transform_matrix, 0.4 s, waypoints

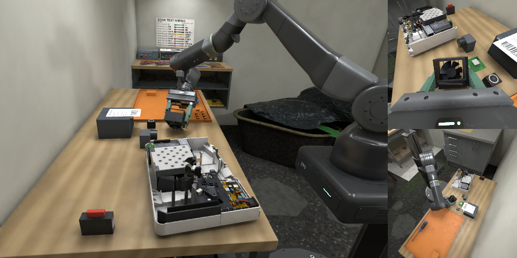R 571 -287 54, 22 77 -59, 96 -28 0, 67. Camera 566 523 379, -7 -91 -41, -100 6 5
matrix: 0.164 0.961 0.222 0.571 0.570 -0.276 0.774 -0.287 0.805 0.000 -0.593 0.054; gripper: 0.067

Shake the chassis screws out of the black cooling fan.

matrix: 0.117 0.988 0.102 0.556 0.761 -0.156 0.629 -0.289 0.638 0.004 -0.770 0.060; gripper: 0.029
